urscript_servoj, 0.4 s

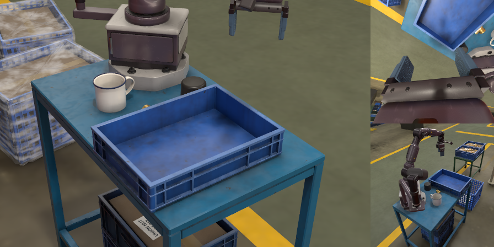R joints -45 29 1 80 0 70 45, 327 328 306, 0 0 -100, 0 -100 0, 94. Camera 1451 374 791, -82 -15 -55, -18 98 0
servoj([-0.7771, 0.5123, 0.0136, 1.4000, -0.0071, 1.2293, 0.7913])
rq_move(0)

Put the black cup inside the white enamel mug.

servoj([-0.7758, 0.4816, 0.0178, 1.4935, -0.0091, 1.1667, 0.7785])
